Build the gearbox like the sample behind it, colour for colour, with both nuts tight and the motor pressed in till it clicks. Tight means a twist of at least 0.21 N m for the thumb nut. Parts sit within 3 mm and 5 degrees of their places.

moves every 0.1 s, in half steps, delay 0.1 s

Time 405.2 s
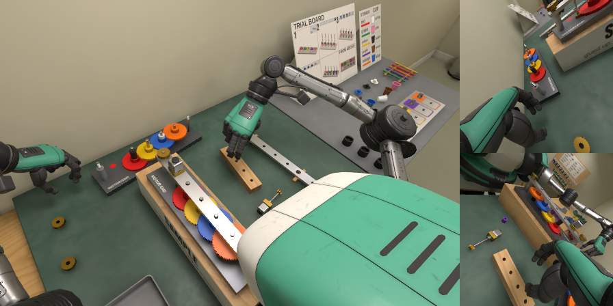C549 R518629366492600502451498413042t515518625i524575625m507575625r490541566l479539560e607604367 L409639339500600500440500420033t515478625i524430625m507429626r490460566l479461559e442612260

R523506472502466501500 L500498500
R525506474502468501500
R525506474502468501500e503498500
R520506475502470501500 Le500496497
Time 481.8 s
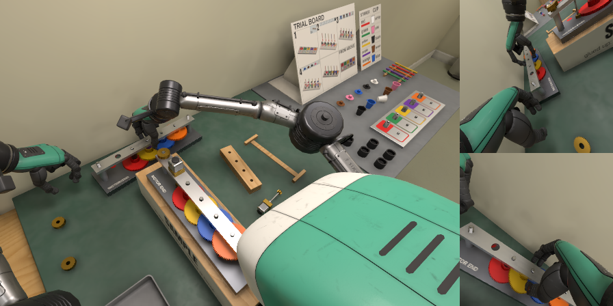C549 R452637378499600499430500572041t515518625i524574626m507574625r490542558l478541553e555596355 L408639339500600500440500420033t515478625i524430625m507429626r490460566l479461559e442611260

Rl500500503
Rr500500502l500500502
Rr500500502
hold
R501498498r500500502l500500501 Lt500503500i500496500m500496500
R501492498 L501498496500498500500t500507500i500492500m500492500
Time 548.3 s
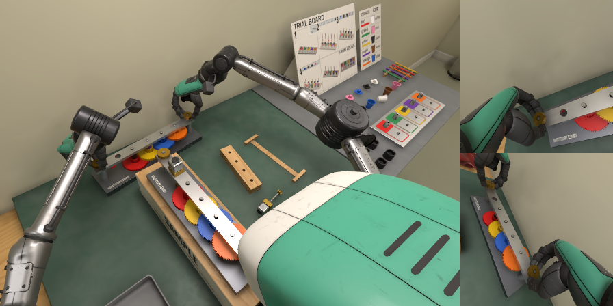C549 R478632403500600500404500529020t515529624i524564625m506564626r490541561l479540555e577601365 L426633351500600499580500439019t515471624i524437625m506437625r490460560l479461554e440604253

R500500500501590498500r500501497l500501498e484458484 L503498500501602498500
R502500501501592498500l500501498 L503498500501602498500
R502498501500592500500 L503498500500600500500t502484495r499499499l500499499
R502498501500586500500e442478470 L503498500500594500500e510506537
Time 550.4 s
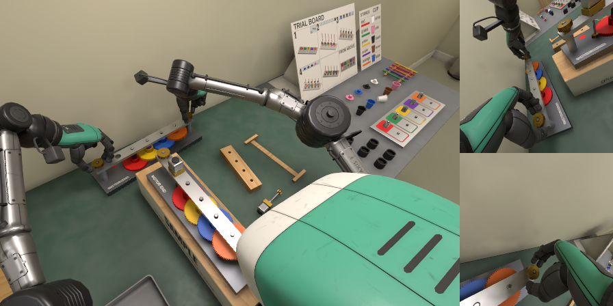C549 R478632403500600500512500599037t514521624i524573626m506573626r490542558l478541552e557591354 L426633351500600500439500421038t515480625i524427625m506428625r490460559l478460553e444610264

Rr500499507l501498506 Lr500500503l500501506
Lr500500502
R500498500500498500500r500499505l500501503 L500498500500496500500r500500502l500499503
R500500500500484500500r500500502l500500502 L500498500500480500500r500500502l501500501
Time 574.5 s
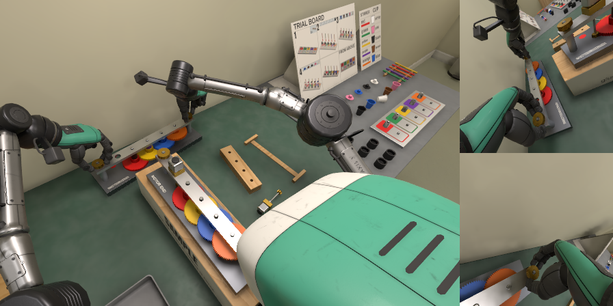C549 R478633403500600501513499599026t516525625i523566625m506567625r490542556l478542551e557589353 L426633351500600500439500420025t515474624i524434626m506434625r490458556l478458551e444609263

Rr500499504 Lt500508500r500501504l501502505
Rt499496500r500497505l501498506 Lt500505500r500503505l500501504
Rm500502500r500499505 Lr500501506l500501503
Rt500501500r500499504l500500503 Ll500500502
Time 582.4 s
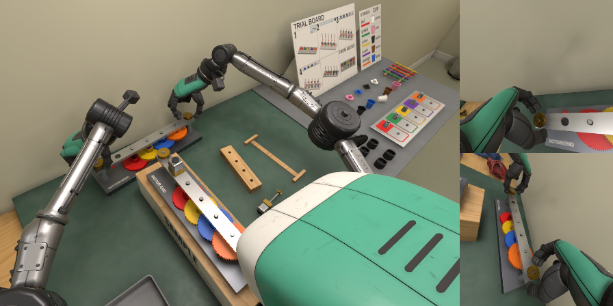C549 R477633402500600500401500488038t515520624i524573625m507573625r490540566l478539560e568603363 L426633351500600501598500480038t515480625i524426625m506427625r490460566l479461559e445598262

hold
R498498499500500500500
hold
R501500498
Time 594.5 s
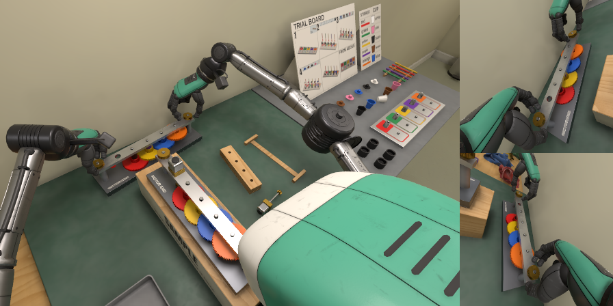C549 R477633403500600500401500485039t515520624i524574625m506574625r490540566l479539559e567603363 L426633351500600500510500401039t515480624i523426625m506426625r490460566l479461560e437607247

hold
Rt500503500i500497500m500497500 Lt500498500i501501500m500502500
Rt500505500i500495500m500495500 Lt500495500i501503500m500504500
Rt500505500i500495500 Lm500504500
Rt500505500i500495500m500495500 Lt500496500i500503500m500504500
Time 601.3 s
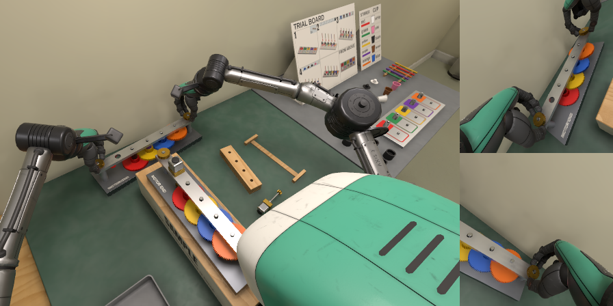C549 R478633403500600500432500573023t515528625i524565626m506566625r490540566l479539559e576591362 L426633351500600500522500402025t515474624i523434625m506435625r490460566l479461560e437605246

Rt501510498i499496499m500497499 Lt500501500i500504500m500502500
Rt502525493i498490497m500492497r500500497l500500498 Lt501494499i500502500m500502499
Rt503530490i498487496m500490495l501500497 Lt502480494i499508497m500508496r500499498l500500498
Rt503528490i498487496r500500497 Lt504467487i498514494m500514493r500500497l501500497
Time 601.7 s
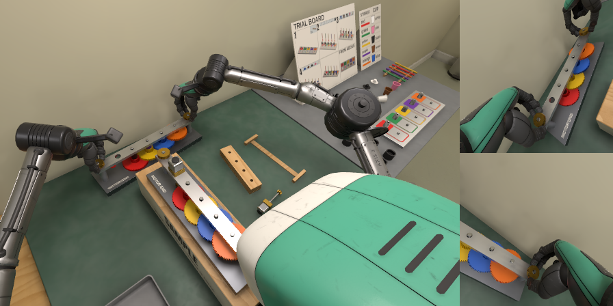C549 R478633403500600500432500573020t515529625i524564626m506565625r490540565l478539558e576591362 L426633351500600500522500402023t515474624i524436626m506436625r490460566l479461560e437605246

R500498500500506500500i498486495m499489495r500500497l501501497 L501500498500506500500t504465485i498516493m499516492
R500498500499514502500t503530488i497484495m499487495r500500497 L500500500500514500500i497517494m499517493r500500497l501499497
R500498500502524501500t503529489i498485495m499488495l500500498 L500498500500526500500r500500497
R500498500500534500500t503527490i498487495m500489495r500500497l500500498e480482486 L500500500500534500500t501467486l500500498
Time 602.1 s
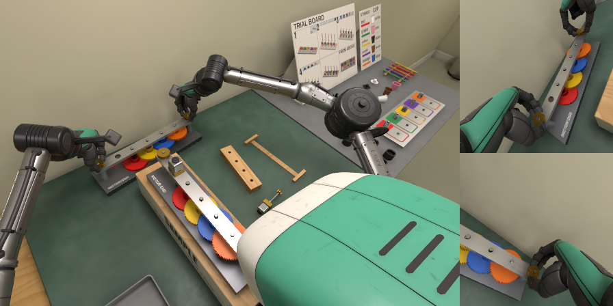C549 R478633402500600500436500577019t515530624i524563625m506564625r490540561l479540555e576590362 L426633351500600500517500402019t517471624i524437625m505437624r490460563l479461557e437606246

R499498502500542500500l500500498 L500500500500542500500r500500497l500500498e504506514
R502498501500548500500t506527490r500501497l500501498 L503500500498548499500
R502498501500550500500t509530488i497487496m500487495l500501498 L503500500498550499500t500467486i498519493m500514493r500499497l500499498
R503498503501552498500t511533486i496485495m499485493 L503500500500550500500
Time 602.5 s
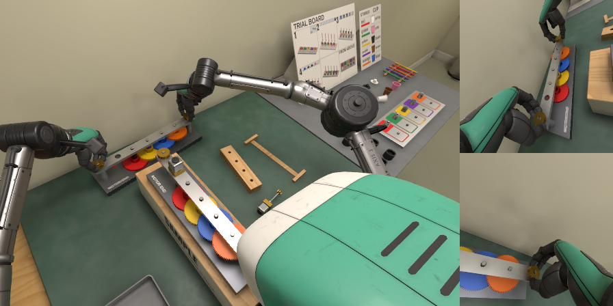C549 R477633402499600500466500594018t509531624i525562625m506565625r490541558l479541553e568586357 L426633351500600500482500402018t518470624i523436625m505439624r490460559l479460554e439608251

R503498503501550498500t514536484i496484494m499483492r499501499l500501499 L504498498500550500500
R504498501501546498500t516536484l500501499 L505498497500546500500t495468486m500512494r499499499l500499498
R506498502500538500500 L507498498500540500500t492469486i498521492r499499499
R507498501500532500500t519536483r500501499 L507498498500532500500
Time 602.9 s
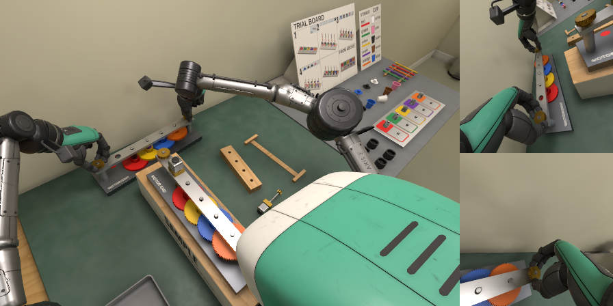C549 R477633402500600500500500600016t506531623i525560625m507565625r490542557l478542551e560587353 L425633351500600501450501413016t524468623i523435625m505441624r490459557l479459552e442609259

R507498501500522500500 L508498499497522500500t489470486r500499499
Rt521536483m498482492r500502499 Lt487470486m501510495
hold
Lt485470486m501509496r500499499
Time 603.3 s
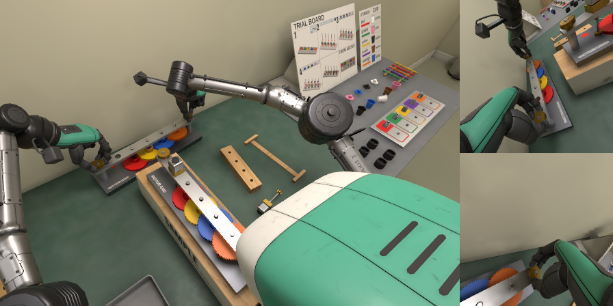C549 R477633402499600500511500599016t506532623i525560625m506565625r490543556l478542551e557587352 L425633352500600500441500420015t525468623i525435625m504442623r490458556l478459551e444608263

Rt522536482i495484493
Rt512519494i497492497m500490496 L508498496500504500500t492484495i498511497m501505498
Rt499500500i500499500m501500500 Lt501500500i499500500m500501500r500501500
Rt499499500i501500500m500501500 Lt500501500i500499500m500499500
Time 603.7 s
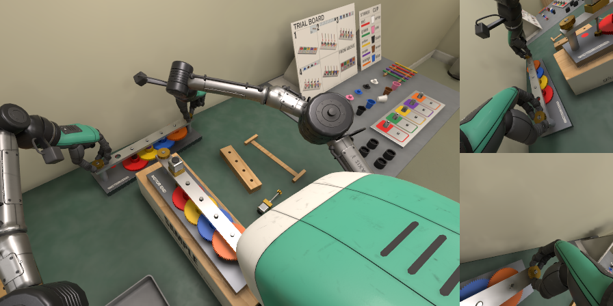C549 R477633402499600500511500599017t507531623i525561625m505565625r490543556l478542551e557587352 L425633352500600501440501420015t525469623i525435626m504442624r490457556l478459551e444608263

Rt500499500i500501500m500502500 Lt499502500i500499500m500498500
Rt501500500i500502500m500503500 Li500498500m500497500
Rt500499499i500502499m500503500 Lt499502500i500497500m500497500
Rt504491500i500509500m500508500r500498503l500499503 Lt495508500i500492500m501490500r500501502l500500502
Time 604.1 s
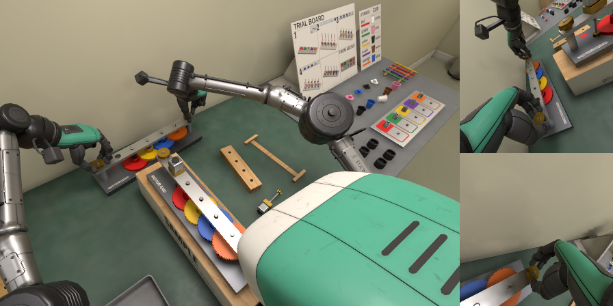C549 R478633403500600500512500599022t506528624i526563625m505567625r490543556l478542551e557587352 L426633352500600500439501421021t525472624i525433626m504439624r490458556l478459551e444608263

Rt506490500i500512500m501508500r500499503 Lt492510501i499494500m502487501r500501506l500501503
Rt507492501i498509501m501505501r500498506l501498506 Lt492507501m503488501r500501505l501502506
Rt505498500i498503500m501500500r500499504l500499503 L500498500m502495501
Rt503500500l500500503 Lt497500500m501500501r500499504l500500503
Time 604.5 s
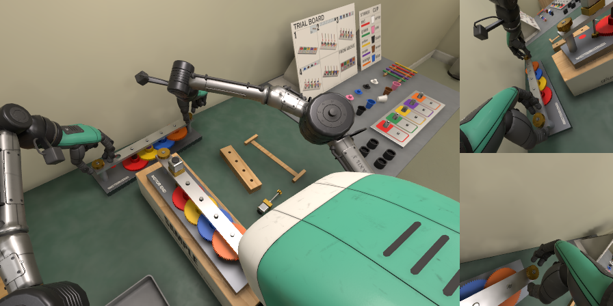C549 R478633403500600500512500599040t512520624i525574625m506575625r490542559l478541554e557587352 L426633351500600500439500421039t518480624i524426626m505427625r490459561l478460554e444608263

Rt502501500r500500502l500500502 Ll500500502
Rr500500502 Lm500501500l500500502
Rr500500502 Lr500500502
Rr500500502l500500501 Ll500500501
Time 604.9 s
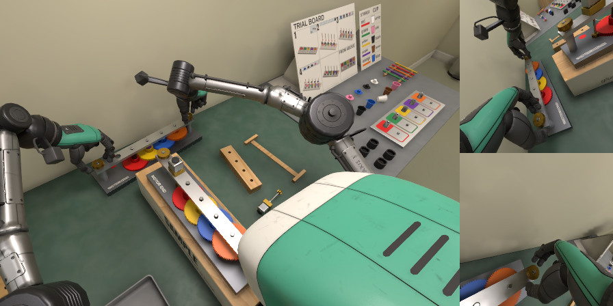C549 R478633403500600500512500599039t515520624i524574625m506574625r490541564l478540558e557587352 L426633351500600500439500421039t516480624i524426626m506427625r490459565l479461559e444608263

Rr500500502 Lr500501501
hold
R500494500t500497500i500502500m500503500r500499501l501499501 L500496500t500499500i500502500m500501500
R500490500 L500492500t500490499i499506499m500505499r500500499
R501478498 L500484497t499498500i500503500m500502500r500500501
R503466497 L500476497t500493499i499505499m500504499r499500500
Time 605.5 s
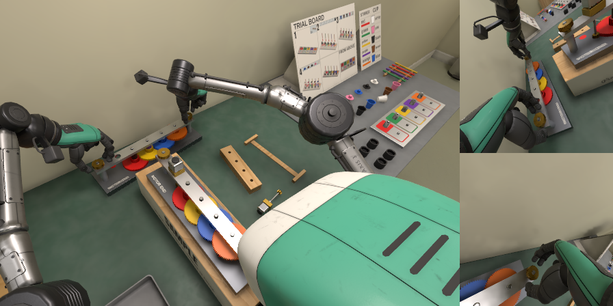C549 R477632403500600500512500599042t515518624i524575625m506576625r490540566l479539559e557587352 L426632351500600500439500421035t516478624i524428626m506428625r490459566l478460559e444608263

R505460497500496500500 L498472493500498500500t500502500i501500500m500500501r500500501
R508460499500490500500e514480496 L497470485500494500500i500499500
R514470499500480500500 L494474476500492500500i500499500e484490469
R521484497500470500500 L488484467500488500500
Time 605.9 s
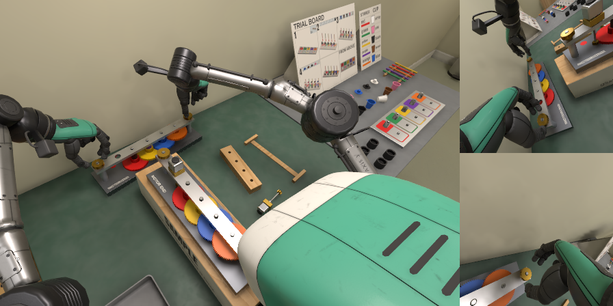C549 R478624402500600500509500600044t515517624i524576625m506576625r490540566l479539559e558584351 L426627350500600500441500419030t515475624i524431625m506430626r490459566l478460559e444605263

R527492496500466500500 L485490459500484500500
R529496493500464500500 L482498453500484500500
R528496495500464500500 L480500452500484500500
R528496495500464500500 L479502454500482500500
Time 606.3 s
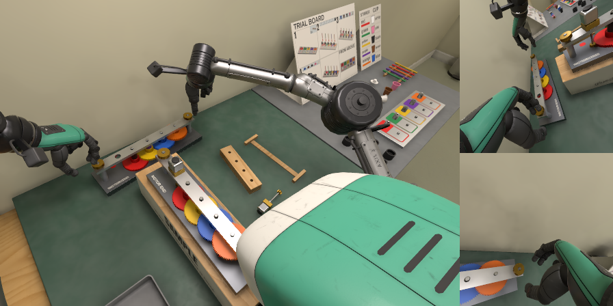C549 R484622401500600500484500599044t515517624i524576625m506577625r490540566l479539559e571582356 L422625341500600500450500414032t515477624i523430625m506430626r490459566l478460559e439606251

R528496495500464500500e557498513 L482506459500482500500
R528494495500464500500 L487512463500484500500
R527494496497464500500 L492522470498486499500
R527494496497464500500 L494530479500488500500e494508464
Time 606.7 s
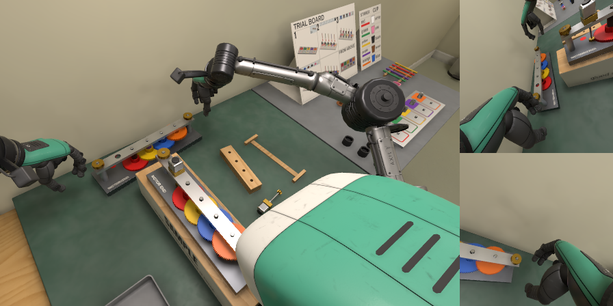C549 R490622400500600501458499591044t515517624i524576625m506576625r490540566l479539559e584582359 L418626332500600500461500408032t515477624i523430625m506430626r490459566l478460559e435609239

R528498497500466500500 L496538489500490500500
R528494495500466500500 L499542494500490500500
R528496495500464500500 L500544497500492500500
R528496495500464500500 L498536499500494500500
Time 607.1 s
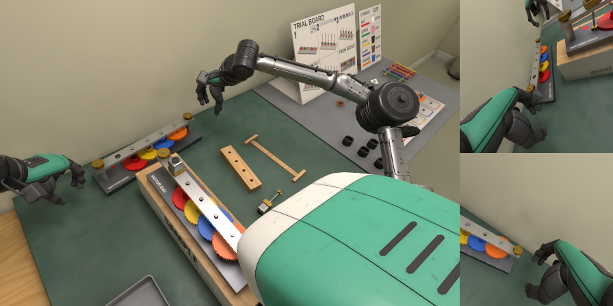C549 R496620399500600501433500574044t515517624i524576625m506577625r490540566l479539559e596586362 L417636329500600500470500404032t515477624i523430625m506430626r490459566l478460559e434612232

R528496495498464499500 L500526500500494500500
R528494495497464500500 L500518500
R526496493499464502500 L501510498
R526498491500464500500e527512502
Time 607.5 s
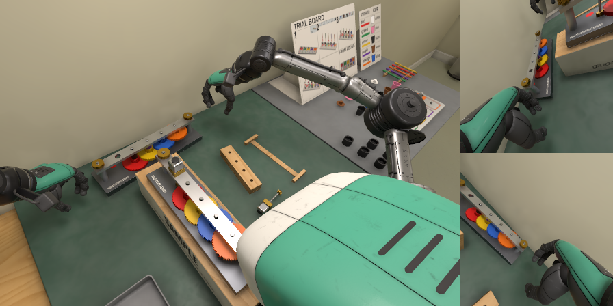C549 R502619398500600500415500553044t515517624i524576625m506577625r490540566l479539559e604591363 L417641329500600500474500404032t515477624i523430625m506430626r490459566l478460559e434614230

R526498488501464498500
R526496485503464500500
R525502482501464498500
R524502481501464498500
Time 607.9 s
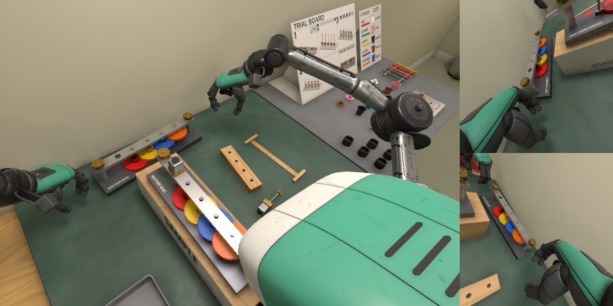C549 R508619395500600502404499527044t515517624i524576625m506577625r490540566l479539559e609594364 L417642329500600500473500404032t515477624i523430625m506430626r490459566l478460559e434614230

R524502478503464500500
R523500475504466498500
R525502476503466497500
R523502475501464498500
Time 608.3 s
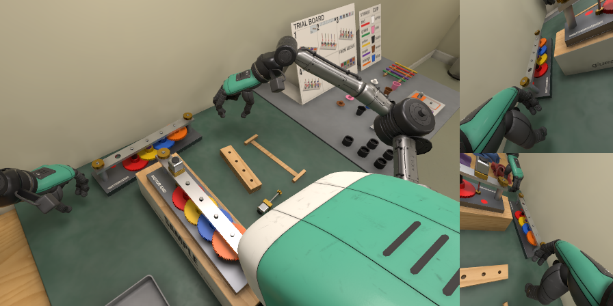C549 R513620390500600505400500501044t515517624i524576625m506577625r490540566l479539559e612597364 L417641329500600500473500404032t515477624i523430625m506430626r490459566l478460559e434614230

R524502478503464500500e513504497
R524502478503464500500
R520500483501472498500 L500498500
hold
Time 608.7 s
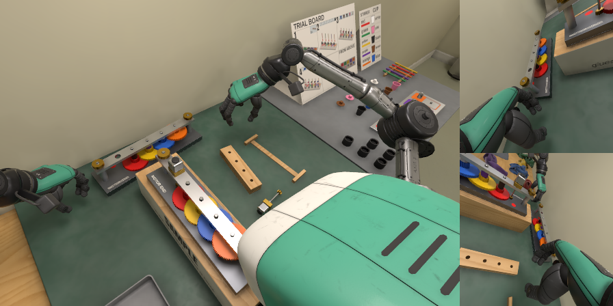C549 R517620386499600507403501477044t515517624i524576625m506577625r490540566l479539559e614598363 L417642329500600500473500404032t515477624i523430625m506430626r490459566l478460559e434614230

hold
hold
R500500500500500500500
hold
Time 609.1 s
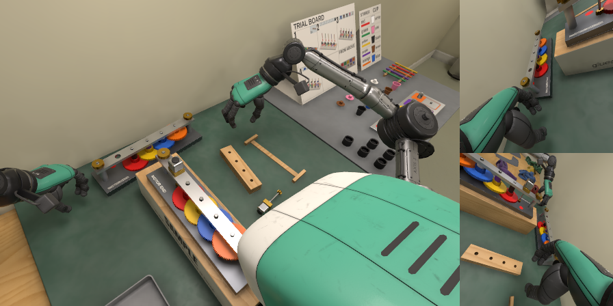C549 R518620385499600507404501471044t515517624i524576625m506577625r490540566l479539559e615598363 L417641329500600500473500404032t515477624i523430625m506430626r490459566l478460559e434614230

R505500494501492498500
R516500484501478498500
R522500480503468500500
R524502478503464500500
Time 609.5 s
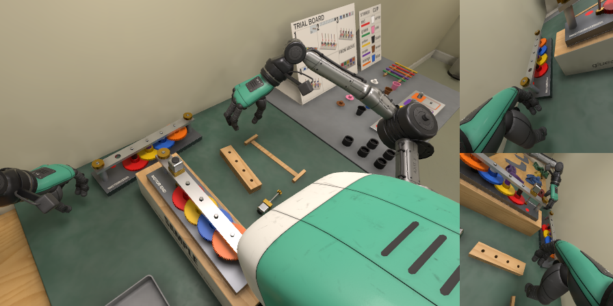C549 R521621383499600508408502461044t515517624i524576625m506577625r490540566l479539559e615599364 L417641329500600500473500404032t515477624i523430625m506430626r490459566l478460559e434614230

R525502476504464498500
R525502476504464498500
R525502476501464498500
R526502478501464498500e505498497
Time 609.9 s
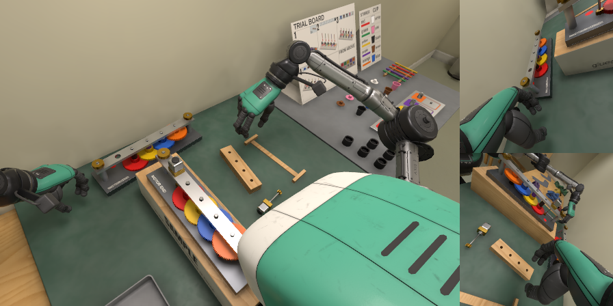C549 R526621378497599510424504435044t515517624i524576625m506577625r490540566l479539559e616601364 L417641329500600500473500404032t515477624i523430625m506430626r490459566l478460559e434614230

R524502478504464498500
R520502475504464498500
R517504473503464500500
R514506470502464501500
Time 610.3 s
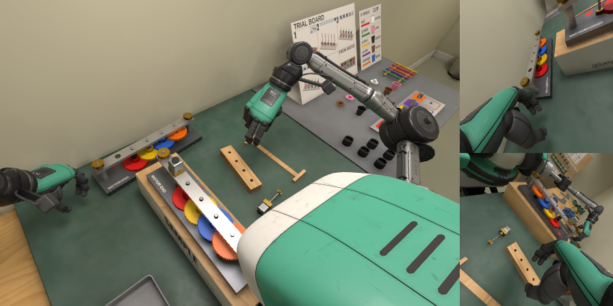C549 R530622373495599512442507419044t515517624i524576625m506577625r490540566l479539559e617601363 L417641329500600500473500404032t515477624i523430625m506430626r490459566l478460559e434614230

R510508466500466503500
R507510467502466504500
R507512467503464503500
R507510464503464503500
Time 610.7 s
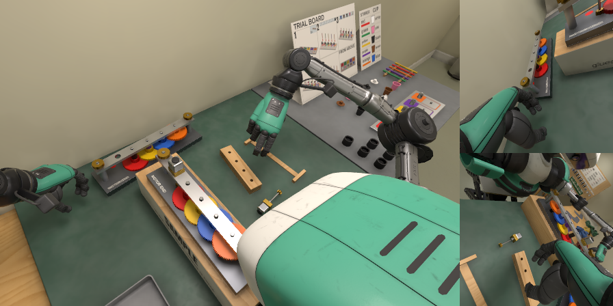C549 R532624366489599512466507406044t515517624i524576625m506577625r490540566l479539559e617602364 L417641329500600500473500404032t515477624i523430625m506430626r490459566l478460559e434614230

R507510464502464504500e497498500
R505510465502464504500
R505510465502466504500
R505512465502466504500
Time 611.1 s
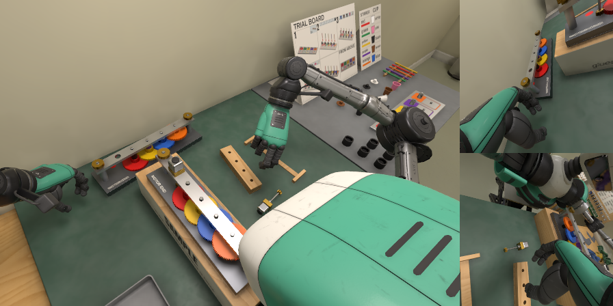C549 R534627357482598510495509401044t515517624i524576625m506577625r490540566l479539559e616603364 L417641329500600500473500404032t515477624i523430625m506430626r490459566l478460559e434613230

R506512468502464504500
R506512468502464504500
R505510465502466504500e493496502
R505510465502466504500
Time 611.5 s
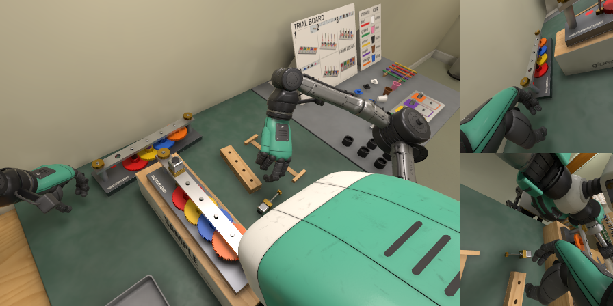C549 R534629351477597506519511402044t515517624i524576625m506577625r490540566l479539559e615604365 L417641329500600500473500404032t515477624i523430625m506430626r490459566l478460559e434613230

R507510467502464504500
R508510465502464504500
R507516464502464504500
R504522467503464503500
